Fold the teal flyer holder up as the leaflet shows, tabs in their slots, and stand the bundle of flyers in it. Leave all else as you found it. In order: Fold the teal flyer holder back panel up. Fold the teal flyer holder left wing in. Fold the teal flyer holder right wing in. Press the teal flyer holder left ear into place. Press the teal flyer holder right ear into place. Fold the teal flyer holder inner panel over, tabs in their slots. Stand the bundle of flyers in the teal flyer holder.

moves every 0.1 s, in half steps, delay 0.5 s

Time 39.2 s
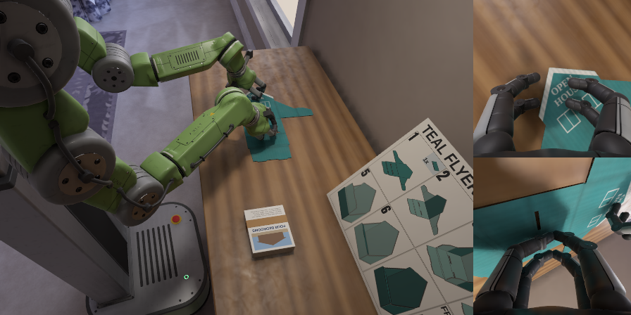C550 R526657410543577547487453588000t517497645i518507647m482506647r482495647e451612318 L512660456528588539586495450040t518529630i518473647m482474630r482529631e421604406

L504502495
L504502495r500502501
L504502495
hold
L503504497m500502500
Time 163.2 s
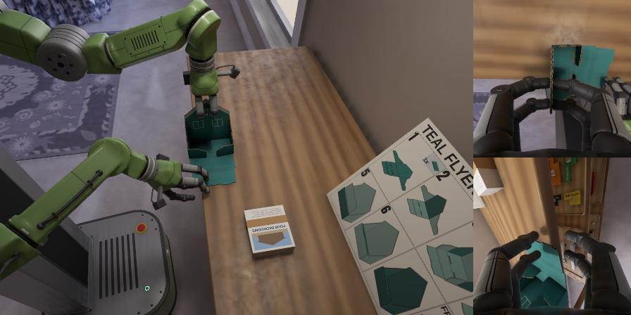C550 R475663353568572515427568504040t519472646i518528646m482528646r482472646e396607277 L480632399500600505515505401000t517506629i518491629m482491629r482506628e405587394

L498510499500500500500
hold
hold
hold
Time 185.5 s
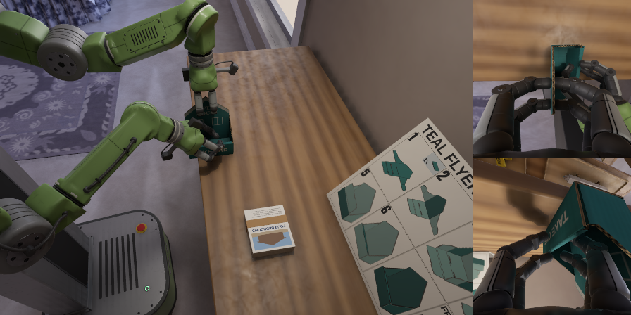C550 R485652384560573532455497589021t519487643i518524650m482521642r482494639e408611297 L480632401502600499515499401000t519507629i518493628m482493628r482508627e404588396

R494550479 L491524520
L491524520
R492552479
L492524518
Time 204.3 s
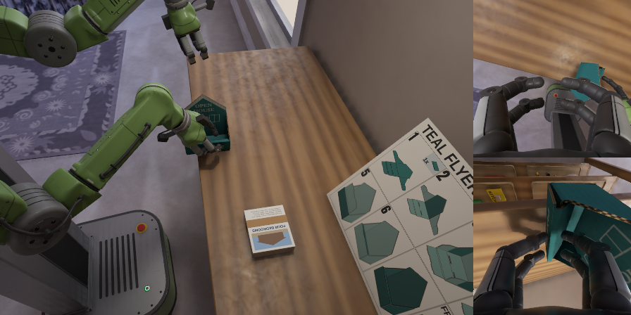C550 R482651387536588529481476595018t519487643i518522646m482522648r482479647e414610306 L470609434518598509541501409023t519519630i518481630m482481631r482519630e395582400

Rt503504502
R496496499t503506501 L497498497
Rt504508500
Rt503510498
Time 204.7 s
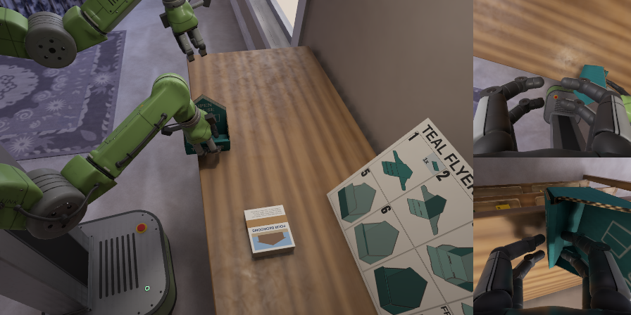C550 R482653388522595522487480597025t514480641i518521646m482522648r482479647e421608313 L470609435519598510543501410023t519519630i518481630m482481631r482519630e395583400

Rt501509496
Rt498507495
Rt496503495
Rt496498496
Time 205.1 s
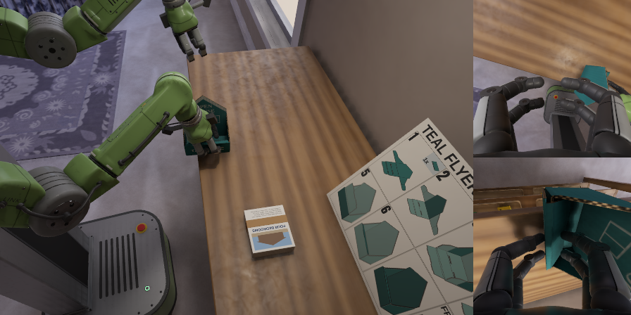C550 R482653388523594523486479597023t517483644i518522647m482522648r482479647e419608311 L469609435519598510543501410023t519519630i518481630m482481631r482519630e394583400

Rt496494498
Rt498492501
Rt500493504
Rt503501504
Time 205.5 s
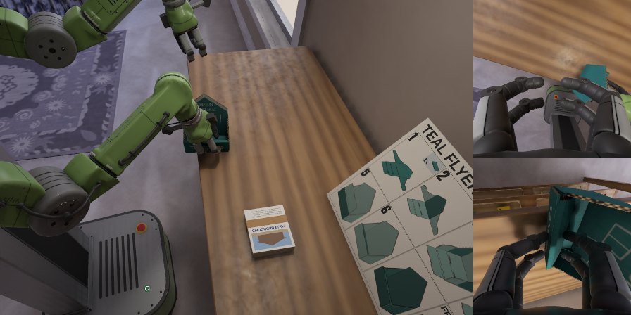C550 R482653388523594523486479597019t518490641i518524647m482522648r482479647e419608311 L470610435519598510543501410023t519519630i518481630m482481631r482519630e395583400

hold
hold
R499500497499500504500t502506499
R500502500496500507500t502508497
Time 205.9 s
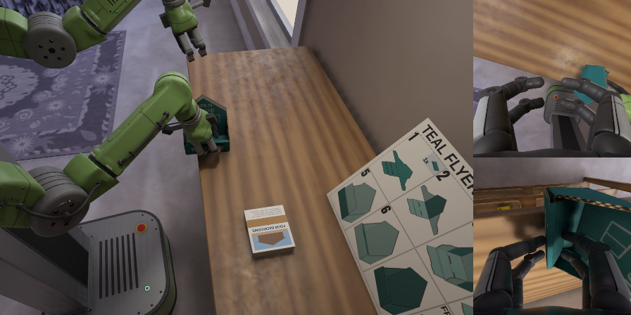C550 R482653388523594523486479597023t514482640i518521646m482522648r482479647e419608311 L470609435519598510543501410023t519519630i518481630m482481631r482519630e395583400

R500504500494502511500t502510496
R500506500494502513500t501509495
R502506501492500512500t499507495
R502508501491500514500t498503497
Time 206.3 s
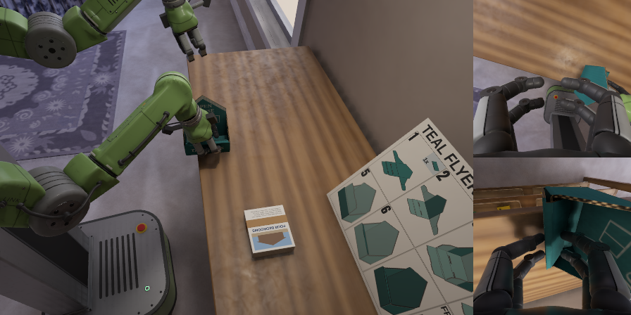C550 R482653388523594523486479597023t516482644i518521646m482522648r482479647e419608312 L470609435519598510543501410023t519519630i518481630m482481631r482519630e395583400

R500508500491502514500
R500508500491502514500
R500512500491500514500
R498514499492500512500t500489507
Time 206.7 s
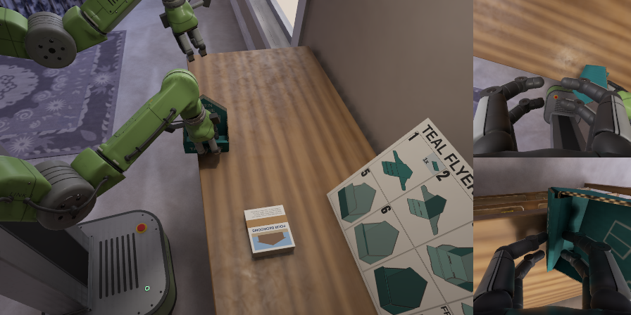C550 R482654388515597519489483598018t518489641i518523647m482522648r482479647e423607316 L470609435519598510543501410023t519519630i518481630m482481631r482519630e395583400

R498514499492500510500t501484509
R499512497495500509500t502482508
R499504497t501494502
Rt500506497
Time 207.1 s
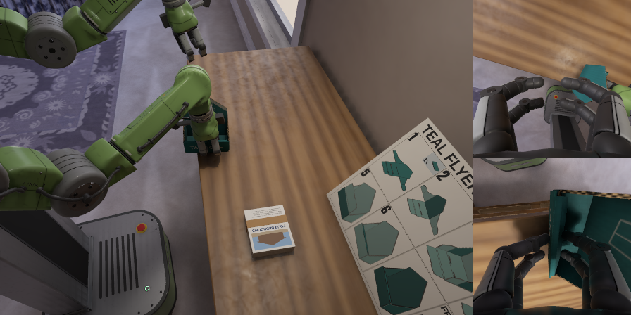C550 R482656388505599512491488599016t516490639i518522646m482522648r482479647e428604321 L469609435519598510543501410023t519519630i518481630m482481631r482519630e395583400

Rt499515492r500500499
hold
Rt499511494
Rt499509495
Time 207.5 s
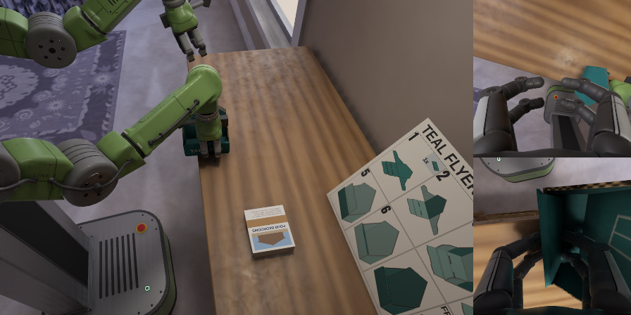C550 R482658388497600508492492599030t518474648i518520646m482522648r482479647e431603323 L470610435519598510543501410023t519519630i518481630m482481631r482519630e394583400

R501500498498500499500r500500501
Rt500508498m500498500
Rt501507499i500496499
Rt502505501m500497499
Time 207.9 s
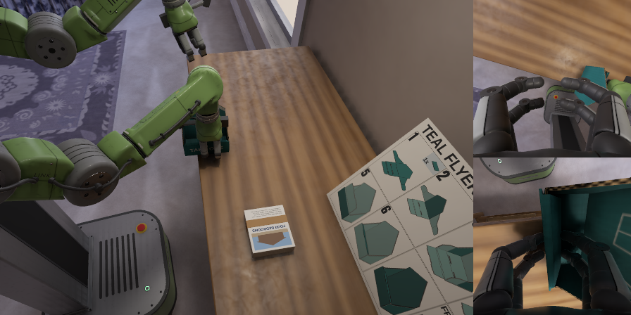C550 R482658388497600508492492599021t517484642i518521646m482523648r482479646e431603323 L469609435519598510543501410023t519519630i518481630m482481631r482519630e394583400

hold
R498498499
Rt501491504i500499500m500497499r500506500
R499496497
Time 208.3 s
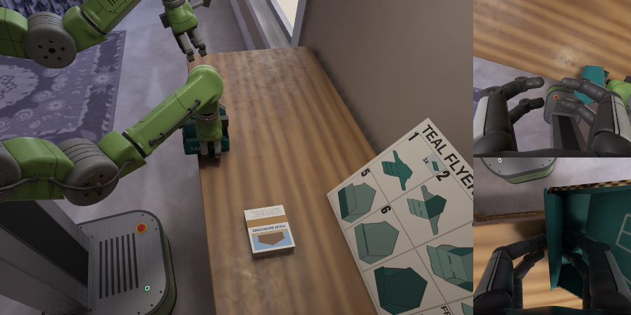C550 R482658388498600507492492599020t516487641i518523647m482524648r482478647e431603323 L469609435519598510543501410023t519519630i518481630m482481631r482519630e395583400

R499498496r500506499
Rt500505499i500491498m500490497r500509497
Rt500520492i500473489m500472488r500527487
Rt500530485i500459477m500458476r500540475
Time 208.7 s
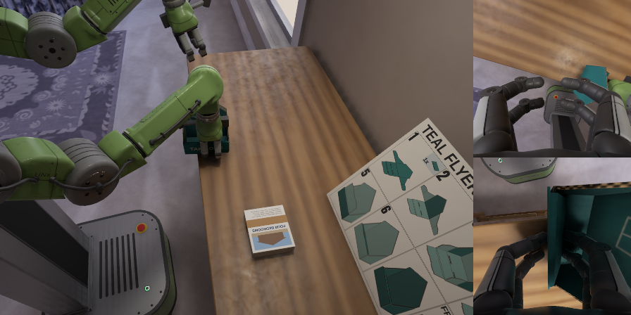C550 R482659388497600507492493599020t518487643i518524647m482523647r482479647e431603324 L470610435519598510543501410023t519519630i518481630m482481631r482519630e394583400

Rt500529483i500459474m500457472r500543470
Ri500462476m500460474r500541472
Rt500521487i500472483m500469480r500534476
hold
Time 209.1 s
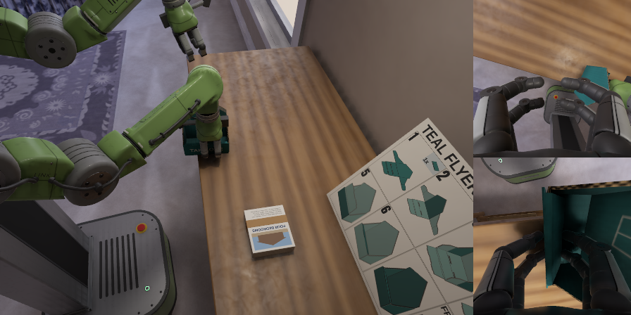C550 R482658388497600507492493599021t518482646i518520646m482520646r482484647e431603323 L470609435519598510543501410023t519519630i518481630m482481631r482519630e394583400

hold
hold
hold
hold
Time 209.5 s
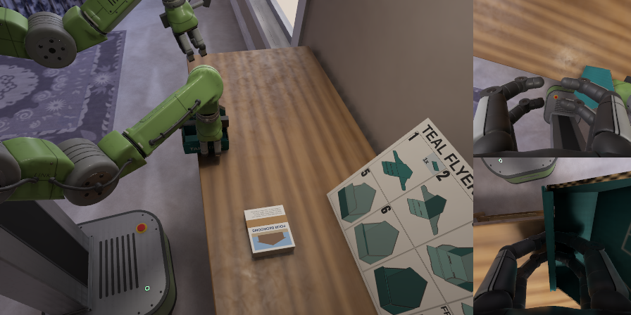C550 R482658388497600507492493599002t518491643i518509642m482510642r482491643e431603323 L470609435519598510543501410023t519519630i518481630m482481631r482519630e394583400

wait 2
R503496497500506500500
R510494495500512500500
R515494494500516500500
R515494494499520502500
R515496494499524502500
R513498492500526500500
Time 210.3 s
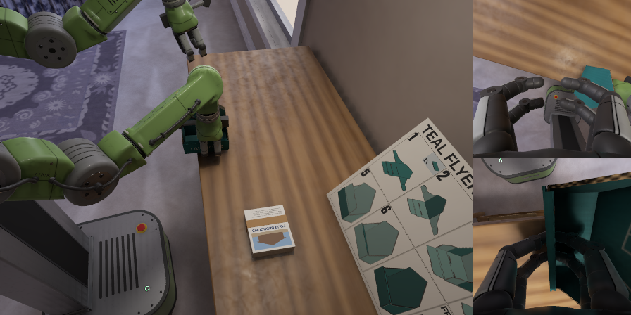C550 R482658388497600507492493599003t518491643i518509642m482510642r482491643e431603323 L470609435519598510543501410023t519519630i518481630m482481631r482519630e394583400

R516498490498528499500
R516498490498528499500
R516498490499530502500
R515500488499532502500
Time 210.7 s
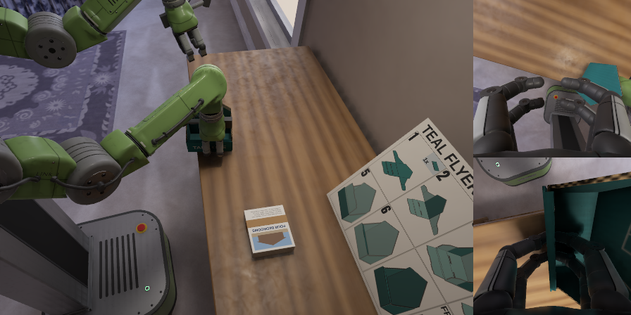C550 R486657387498600507506493600003t518491643i518509642m482510642r482491643e433602324 L470609435519598510543501410023t519519630i518481630m482481631r482519630e394583400

R514500490498534499500
R516498490498534499500
R516496489500534500500
R517498487499534502500
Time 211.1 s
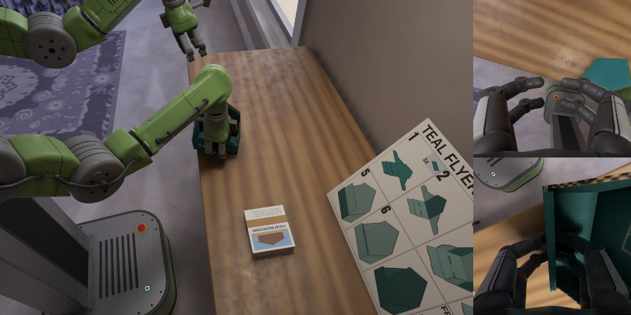C550 R489657385499600506527494596003t518491643i518509642m482510642r482491643e434602324 L470609435519598510543501410023t519519630i518481630m482481631r482519630e394583400

R515498488497534501500
R515498488498534499500
R516498489500534500500
R516498489500534500500
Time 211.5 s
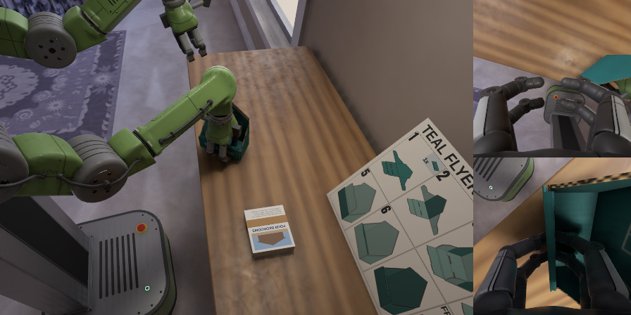C550 R493657383500600505551496586003t518491643i518509642m482510642r482491643e436602325 L470609435519598510543501410023t519519630i518481630m482481631r482519630e394583400

R515498488497530501500
R515500488497530501500
R516500490500528500500t500522487i500472484m500469481r500535475
R516500490500526500500
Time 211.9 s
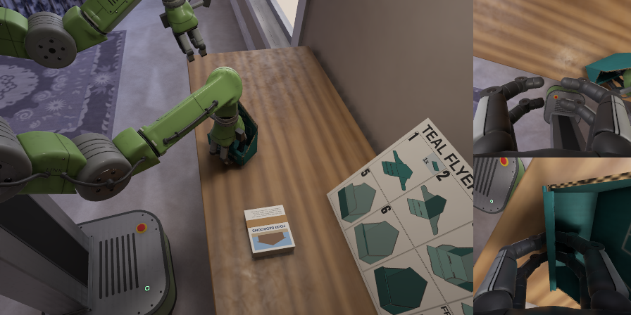C550 R497657380500600504572497569003t518491643i518509642m482510642r482491643e438601325 L470610435519598510543501410023t519519630i518481630m482481631r482519630e394583400

R516500490500524500500
R514504490498520499500
R511506491498518499500
R511504493500514500500
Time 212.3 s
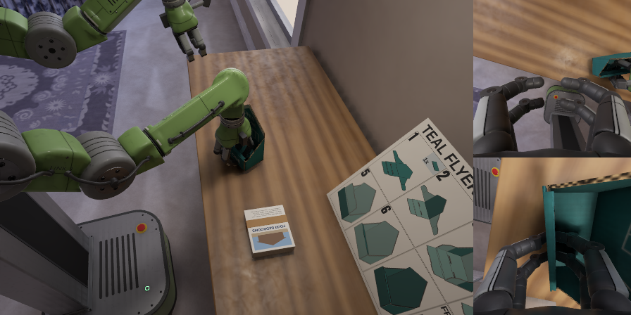C550 R501658378500600503586498550003t518491643i518509642m482510642r482491643e440600325 L470609435519598510543501410023t519519630i518481630m482481631r482519630e394583400

R506502496500508500500
hold
hold
hold
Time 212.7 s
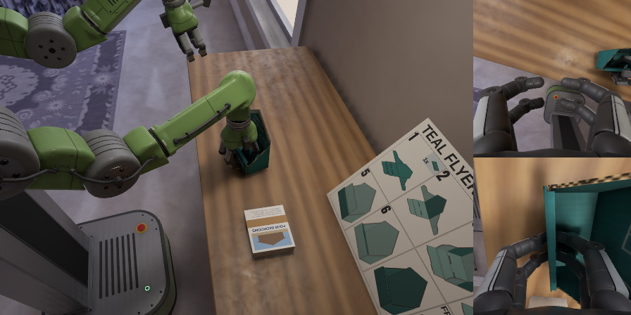C550 R505659376500600502594499535003t518491643i518510642m482510643r482491643e442600326 L470609435519598510543501410023t519519630i518481630m482481631r482519630e394583400

hold
hold
R498500499
R498502499
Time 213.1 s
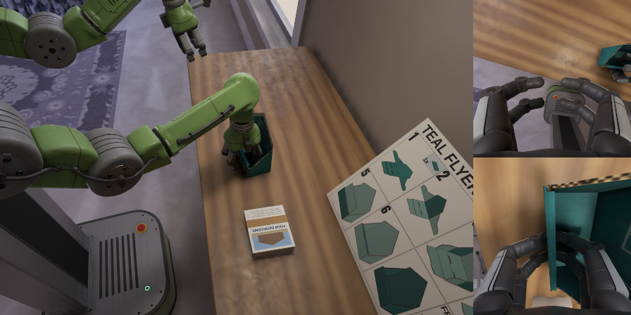C550 R506659376500600502595499530003t518491643i518510642m482510643r482491643e443599326 L470609435519598510543501410023t519519630i518481630m482481631r482519630e394583400

R499504497
R499504497
R499502497
R499504497
R499498497
hold
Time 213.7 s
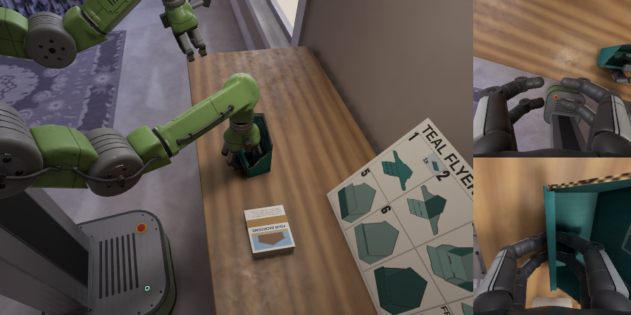C550 R506660376500600502595499530003t518491643i518510642m482510643r482491643e443599326 L470609435519598510543501410023t519519630i518481630m482481631r482519630e394583400

hold
hold
hold
hold
Rt500511494i500485493m500483492r500520489
